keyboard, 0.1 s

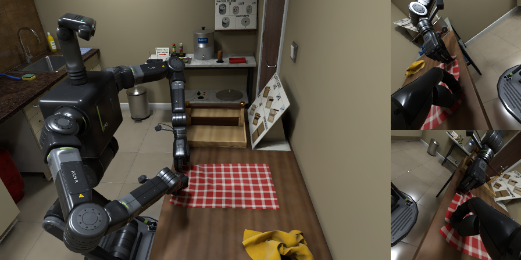R -115 810 791, 1 100 8, 17 -9 98, 0, tips 16 47 121, 24 52 124, 6 50 123, -10 43 56, -22 42 51. L -111 809 952, 0 100 -8, -4 9 100, 0, tips 16 -43 122, 23 -56 125, 6 -55 124, -10 -43 56, -22 -42 50. Base. Camera 833, -2 54 84, 100 4 0

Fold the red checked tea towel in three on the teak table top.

R> d2 r3 index -1 -1 0 L> d1 r3 middle 0 2 0
